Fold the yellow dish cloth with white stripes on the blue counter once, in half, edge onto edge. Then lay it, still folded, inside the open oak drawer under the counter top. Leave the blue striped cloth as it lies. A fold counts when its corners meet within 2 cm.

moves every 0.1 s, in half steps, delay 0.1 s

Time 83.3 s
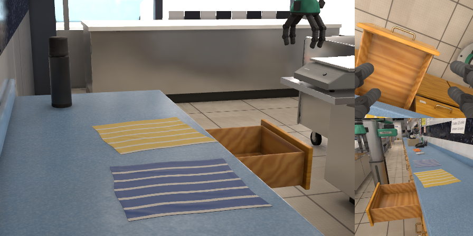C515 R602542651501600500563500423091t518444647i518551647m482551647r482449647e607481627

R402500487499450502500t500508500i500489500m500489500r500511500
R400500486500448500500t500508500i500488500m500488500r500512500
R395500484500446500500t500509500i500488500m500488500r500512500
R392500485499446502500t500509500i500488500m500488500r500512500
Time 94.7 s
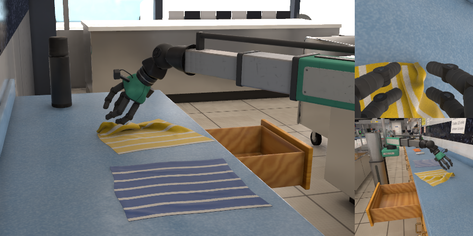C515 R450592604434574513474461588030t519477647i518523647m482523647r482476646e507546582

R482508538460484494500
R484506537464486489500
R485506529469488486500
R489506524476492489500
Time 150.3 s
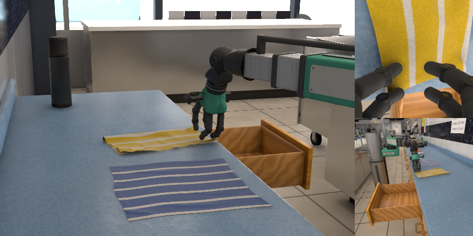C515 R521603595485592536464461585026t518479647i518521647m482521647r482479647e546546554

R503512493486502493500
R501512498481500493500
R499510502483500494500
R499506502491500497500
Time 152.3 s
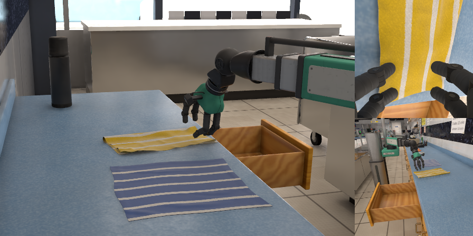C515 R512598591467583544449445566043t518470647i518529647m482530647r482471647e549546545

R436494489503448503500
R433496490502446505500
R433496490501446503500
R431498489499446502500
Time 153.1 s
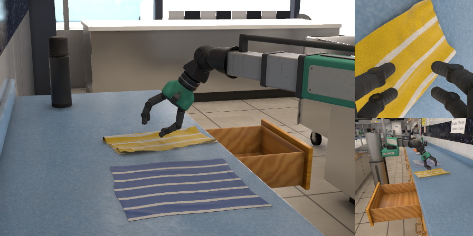C515 R480596585442581504419442504043t518470647i518530647m482530647r482470647e530546565

R441504491499454497500
R445504492500458496500
R452504493501462496500
R460506494501470496500
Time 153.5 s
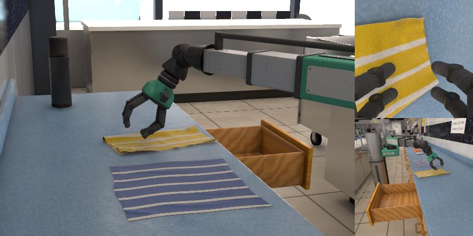C515 R469597583445583486420444480043t518470647i518530647m482530647r482470647e519546573

R478504496501482496500
hold
hold
hold
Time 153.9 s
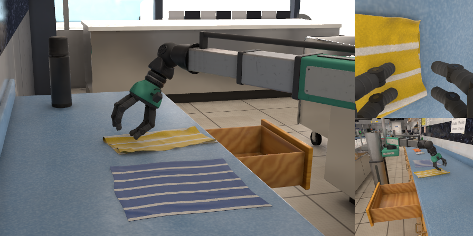C515 R463598582450584479423446467043t518470647i518530647m482530647r482470647e511546577

hold
R497518503506500483500
R494534504514500467500
R492536504516500463500
R496528500516500463500
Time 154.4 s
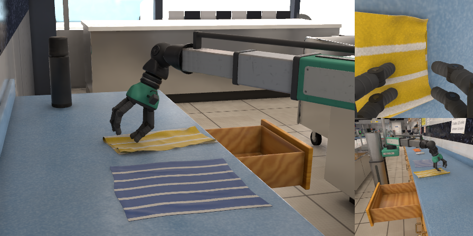C515 R463602583461590483417457464043t518470647i518530647m482530647r482470647e505546575

R496522499516500463500
R494516498515500465500
R494512498514500469500r500496501
R494508498512502474500t501493503r500494502
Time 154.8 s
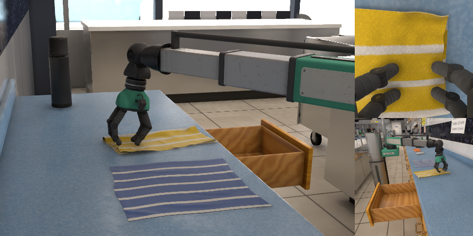C515 R463607583488599494409487461038t518475645i518530647m482530647r482475645e490546570

R496506499507502488500t501492503r500492503
R500504500501500496500t501492502
Ri500502501r500493502
Rt500492502m500502501r500492502
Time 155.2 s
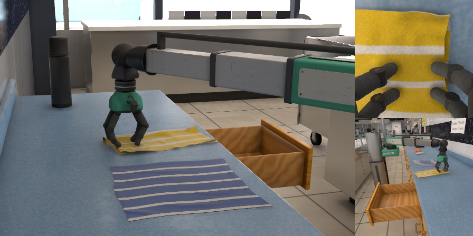C515 R463607583500600500408500461039t519473646i518528646m482528646r482473646e482546568

Rt500492502i500503502r500492502
Rt500500501i500498501m500498501r500500501
Rt500508501i500490501m500490501r500503501
Rt500509501r500504501
Rt500505500i500495501m500495501r500504501
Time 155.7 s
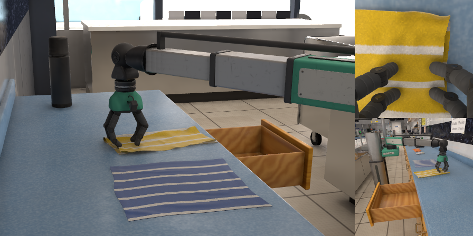C515 R463607583500600500408500461033t518475647i518525646m482525646r482475646e482546568

Rt500497500i500496501m500496501r500504501
R497506501t500496500m500497501r500505500
Rt500506498i500494498m500494498r500507498
Rt500517495i500480492m500480492r500521492
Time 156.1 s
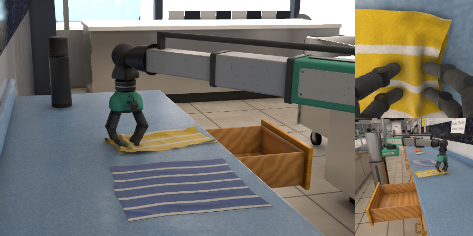C515 R463607583500600500408500461027t518477646i518520646m482520646r482479646e482546568

Rt500527489i500468484m500468484r500532484
Rt500523489i500470483m500470483r500531483
Rt500518492i500477488m500475487r500525487
Rt500518491i500476487m500475486r500526486
Rt500519491i500475486m500474485
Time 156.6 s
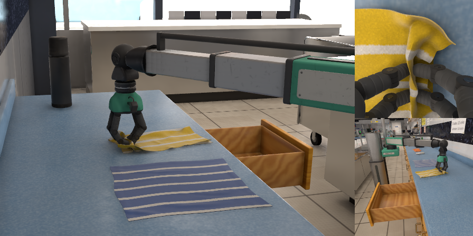C515 R463608583500600500408500461000t518490643i518506641m482507642r482491642e482546568

Rt500520490i500474485m500473484r500528484
R500500500499500504500
R502498501494500517500i500473484
R506494502486500533500t500521489m500472483r500528483
R511486504482500542500m500471483
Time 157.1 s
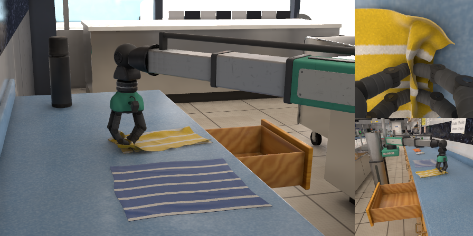C515 R463607583491600496408491461000t518491643i518506642m482508642r482492643e490546570

R515476506481500546500i500472483
R518464509481500546500r500529483
R526456512481500546500t500521488
R533448514478500547500i500471482
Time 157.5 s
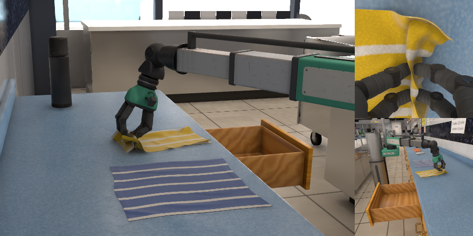C515 R465602584462591484416459464000t518491644i518507643m482508643r482492643e506546576

R541440517478500547500m500470481
R545432521481500546500
R548430520482500542500
R531454514488500526500
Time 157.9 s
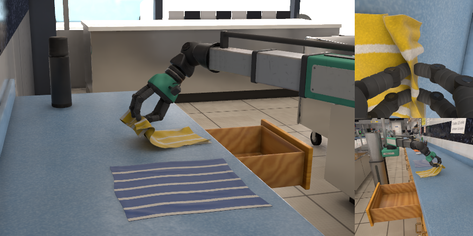C515 R473589587433569472437427473000t518491644i518507643m482508644r482492643e529546585

hold
hold
R500498500500500500500
hold
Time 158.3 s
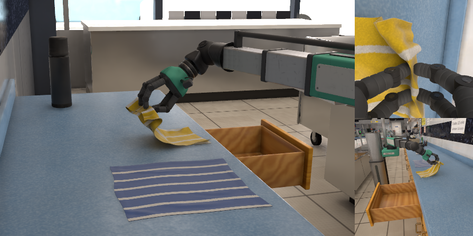C515 R477583589426559469446419477000t518491644i518507643m482508644r482493643e537546587

R500500500
R504494501499500502500
R527466512491500518500
R556434523485500535500
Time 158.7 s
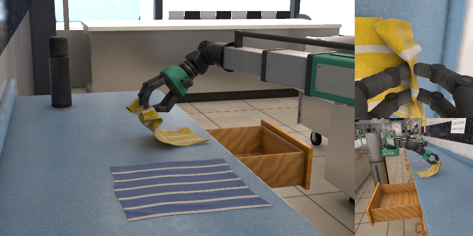C515 R477582589425558468446419477000t518491644i518507643m482508644r482493643e537546588

R570420530483500541500
R572416531483500541500
R578418538483500539500
R588418544484500537500m500469480
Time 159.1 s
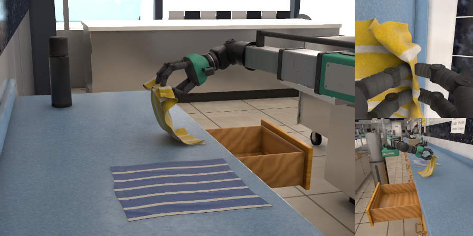C515 R493563596411528463475404489000t518491644i518507643m482508644r482493643e561546597

R598422552485500535500
R604424558486502533500
R607430563486502531500
R606438565488502527500
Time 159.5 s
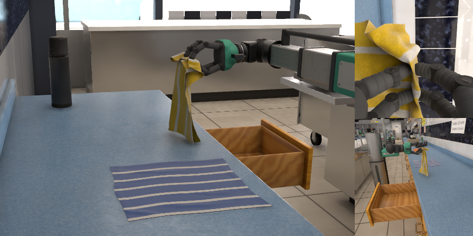C515 R512548606407503462497400499000t518491644i518507643m482509644r482493642e577546605

R594458563493502519500
R579478557497504509500
R573490557499504504500
R573494557499504502500
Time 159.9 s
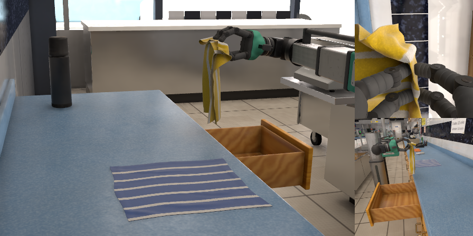C515 R535539621407487465512401504000t518491644i518507643m482509644r482493642e599546619

R574498560500504500500
R576500560500504500500
R578500561500504500500
R576498560500504500500
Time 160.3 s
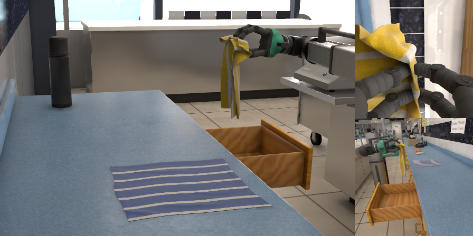C515 R550538632406487468512401504000t518491644i518507643m482509644r482493642e610546627

R574498560500504500500
R572500559500504500500
R567500555500504500500
R564500552500504500500
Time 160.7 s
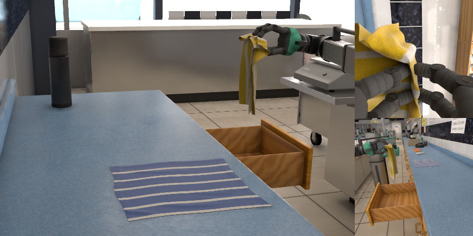C515 R567538646405487471513401504000t518491644i518507643m482509644r482493642e626546639

R558498545500504500500
R551498540
R541500532500502500500
R534500528
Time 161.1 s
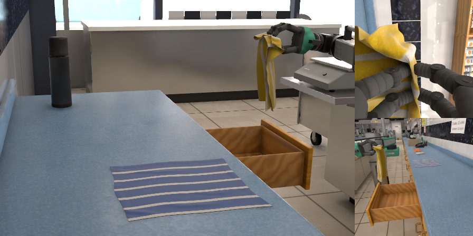C515 R580538656405487473513401503000t518491644i518507643m482509644r482493642e638546647

R523498519500502500500
R515500512
hold
hold
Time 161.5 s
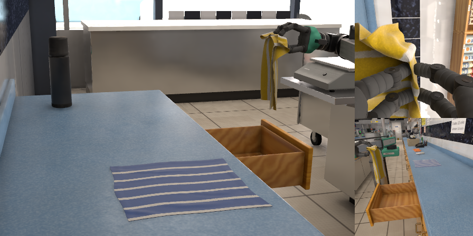C515 R586538660404487475513401503000t518491644i518507643m482509644r482493642e643546651

R500498500
hold
hold
hold
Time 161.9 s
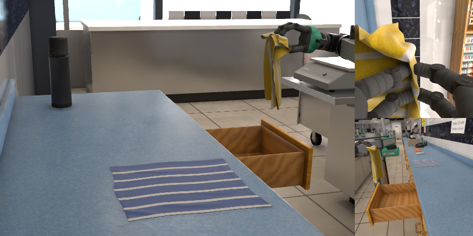C515 R586538661404487475513401503000t518491644i518507643m482509644r482493642e643546651

hold
hold
hold
hold
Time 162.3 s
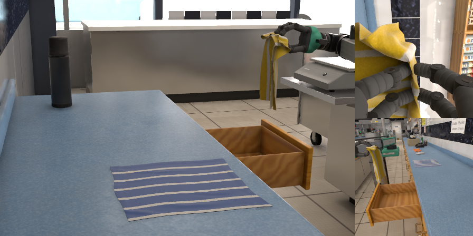C515 R586538661404487475513401503000t518491644i518507643m482509644r482493642e643546651

hold
hold
R500500500
hold
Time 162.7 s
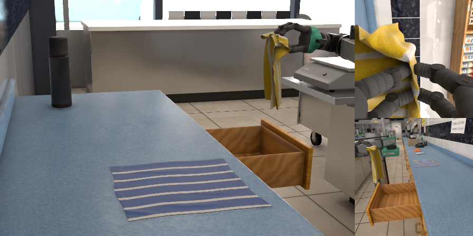C515 R586538661404487475513401503000t518491644i518507643m482509644r482493642e643546651

hold
hold
hold
hold
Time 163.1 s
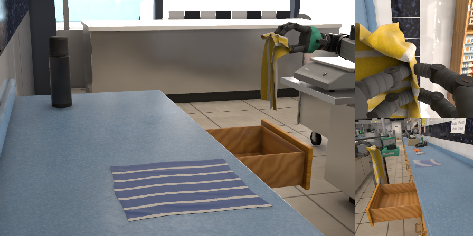C515 R586538661404487475513401503000t518491644i518507643m482509644r482493642e643546651

hold
hold
hold
hold
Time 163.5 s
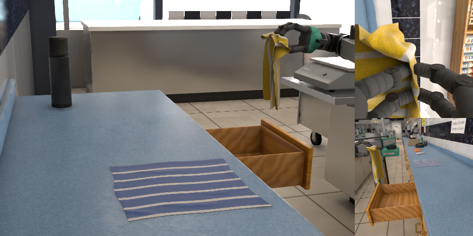C515 R586538661404487475513401503000t518491644i518507643m482509644r482493642e643546651

hold
hold
hold
hold
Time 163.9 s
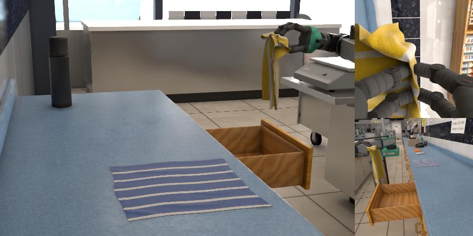C515 R586538661404487475513401503000t518491644i518507643m482509644r482493642e643546651

hold
hold
R500504500
R500514500e500512500
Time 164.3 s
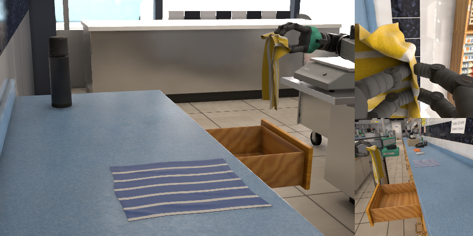C515 R586538661404487475513401503000t518491644i518507643m482509644r482493642e643547651

R500524500e500524500
R500534500e500534500
R500542500t500522488e500540500
R500550500e500544500
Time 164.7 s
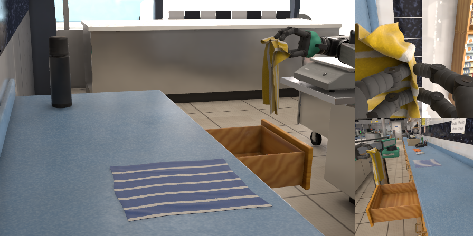C515 R586545661404487475513401503000t518491644i518507643m482509644r482493642e643554651

R500556500e500544500
R500552500m500468480r500528483e500542500
R500550500e500542500
R500548500e500542500
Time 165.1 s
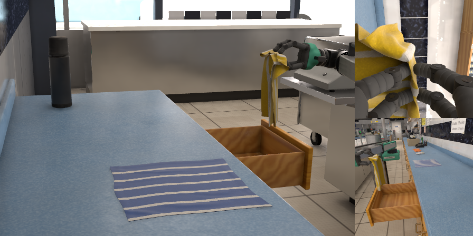C515 R586554661404489474511401503000t518491644i518507643m482509644r482493642e643561651

R500546500i500470481m500468479e500542500
R500550500e500542500
R500550500e500542500
R500548500e500542500
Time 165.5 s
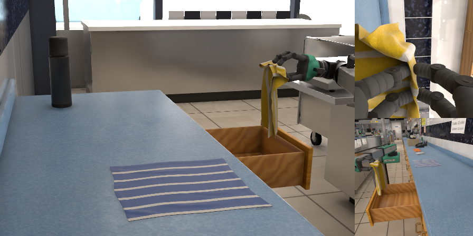C515 R586566661404489474511401503000t518491644i518507643m482509644r482493642e643574651

R500546500e500542500
R500548500e500542500
R500550500e500542500
R500548500e500542500
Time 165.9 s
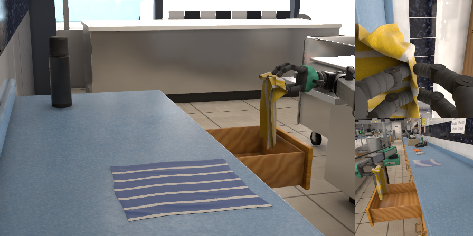C515 R586576661404489475511401503000t518491644i518507643m482509644r482493642e643584651

R500546500e500542500
R500548500e500542500
R500548500e500542500
R500544500e500542500
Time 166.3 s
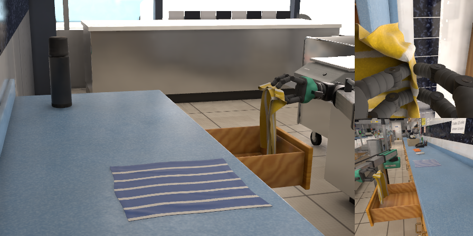C515 R586585661404489475511401503000t518491644i518507643m482509644r482493642e643591651

R500536500e500542500
R500526500e500532500
R500512500
R500502500
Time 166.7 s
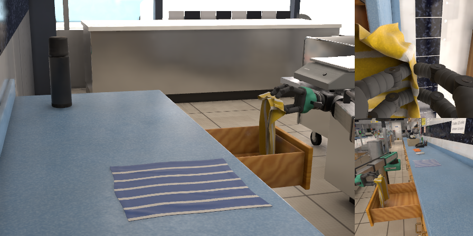C515 R586592661404487475513401503000t518491644i518507643m482509644r482493642e643601651

hold
hold
hold
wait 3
R491504497501500498500
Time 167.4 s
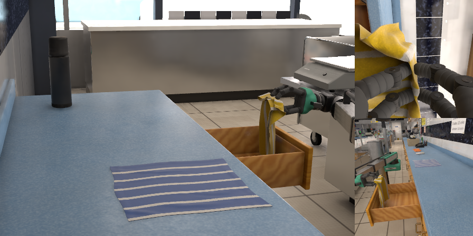C515 R586593661404487475512401503000t518491644i518507643m482509644r482493642e643601651

R479510494501500496500
R465516491502500494500
R452520486502500490500
R444522483502500488500
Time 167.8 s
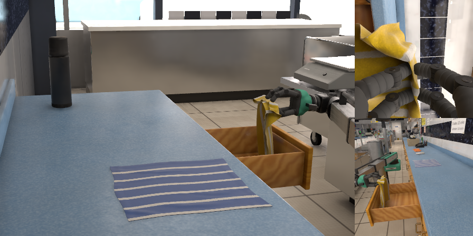C515 R580596659404491474509400502000t518491644i518507643m482509644r482493642e639601650

R446522484504500489500
R444526485504500489500
R442528485502500488500
R442532485503500486500
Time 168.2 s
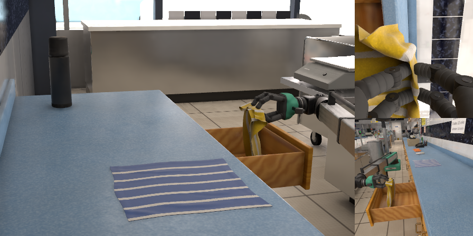C515 R566602655403502474498400499000t518491644i518507643m482509644r482493642e626600646

R440538484504500482500
R439548481506500479500
R436556483507502475500
R429564480509502469500
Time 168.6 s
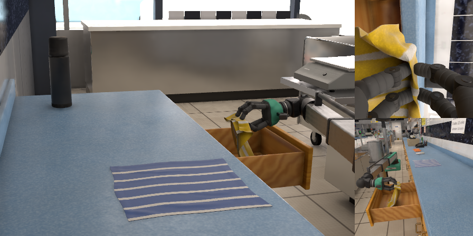C515 R554610652405516474484401496000t518491644i518507643m482509644r482493642e616600643

R417574477510500463500
R413576476510500461500
R413578476510500461500
R414578474511500459500r500529482
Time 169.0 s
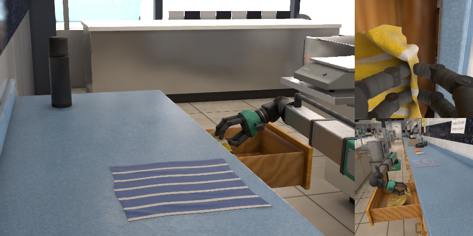C515 R536627647413543477458410489000t518491644i518507643m482509644r482493643e597600638

R415576477512500457500
R429564480512500462500
R446548484509500469500
R471532491506502479500t500523487
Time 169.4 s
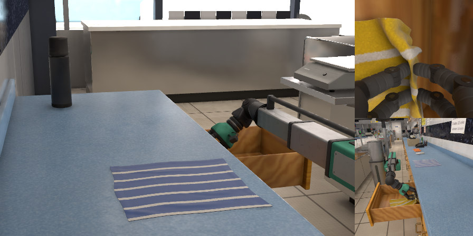C515 R519643643429568481434427482000t518491644i518506643m482508644r482493643e572601631

R490522498504500484500
R502518501505500487500
R504516501505500487500
R504514500502500488500
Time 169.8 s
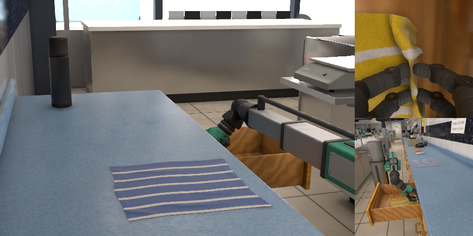C515 R517648642438577484426436480000t518491645i518506643m482508644r482493643e564601629

R504514501502500490500
R506510502503500493500
R506506502
R502502501501500498500
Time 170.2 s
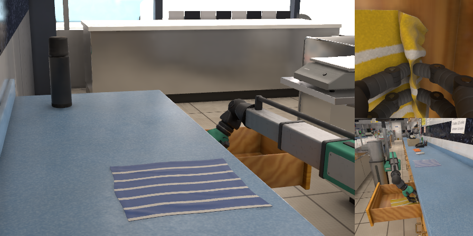C515 R518650643443581485422441479000t518491645i518506643m482508644r482493643e562601628

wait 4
Rt500520488i500473484m500471482r500527484
Rt500510495i500487494m500484493r500514494
Rt500497501i500504502m500502501r500497502
Rt500493502i500510504m500508503r500491503
Rt500492502i500512504m500509502r500490503
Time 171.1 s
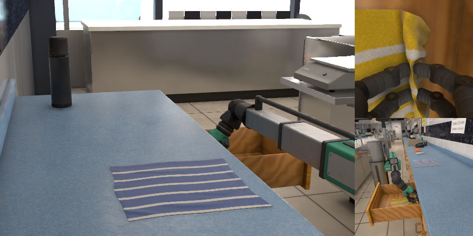C515 R518651643444581485422442479005t518488645i518509644m482510645r482490645e562601628

Rt500494501i500509502
Rt500498501i500503501m500503501r500497501
hold
Rt500495500i500505500m500506500r500495500
Rt500493500
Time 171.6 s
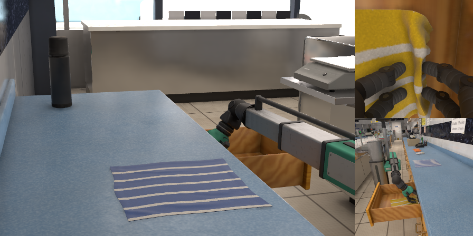C515 R518651643444581485422442479018t518483647i518517647m482517647r482483647e562601628

Rt500493500
Rt500494500m500502500r500496500
Rt500494501
Rt500494501r500496500
R504492501498500506500t500494502
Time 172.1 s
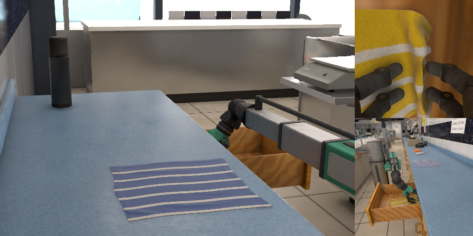C515 R518651643443581485422442479027t518479645i518522647m482523647r482479646e562601629

R507476503495500519500t500493502r500496501
R516462504492494527500r500499501
R525458503492482527500t500502500r500501500
R533462504491470524500t500504500
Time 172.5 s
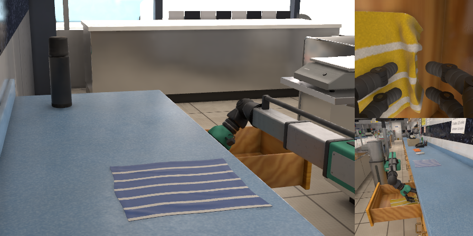C515 R521643643432570477434428478033t518473647i518522647m482523647r482476647e571601633

R540466502490462520500
R545476504493458514500
R544484503495458509500t500501499
R533492502497468503500
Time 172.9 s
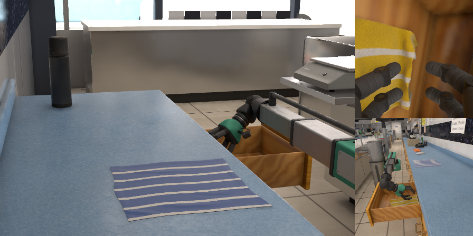C515 R530638643434560456450420466029t518477647i518522647m482523647r482477646e576601644

R513496499497484501500
hold
hold
hold
R499500502
